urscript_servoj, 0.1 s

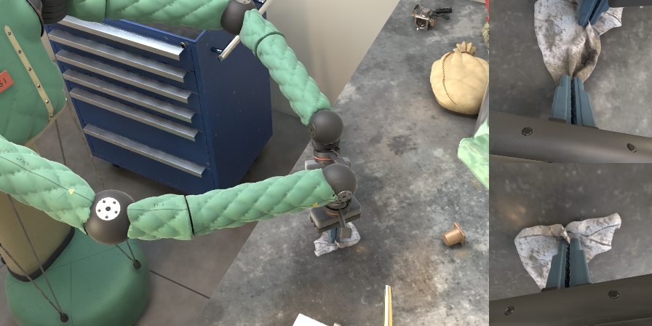R joints 74 0 -78 46 70 -87 83, 987 114 13, 0 -1 -100, -63 -77 1, 2. L joints 64 42 -72 83 83 -57 -23, 940 197 17, 28 -46 -85, -85 -53 0, 3. Torso joints 707. Camera 1302 -731 1310, -37 56 -75, 87 48 -7
servoj([1.2978, 0.0068, -1.3602, 0.7982, 1.2227, -1.5200, 1.4549]) # right
rq_move(250) # right
servoj([1.1249, 0.7257, -1.2596, 1.4539, 1.4471, -1.0030, -0.3994]) # left
rq_move(249) # left
set_torso([0.707])

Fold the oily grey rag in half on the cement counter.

servoj([1.2974, 0.0055, -1.3605, 0.7955, 1.2226, -1.5192, 1.4536]) # right
rq_move(255) # right
servoj([1.1265, 0.7210, -1.2610, 1.4449, 1.4483, -1.0079, -0.4036]) # left
rq_move(244) # left
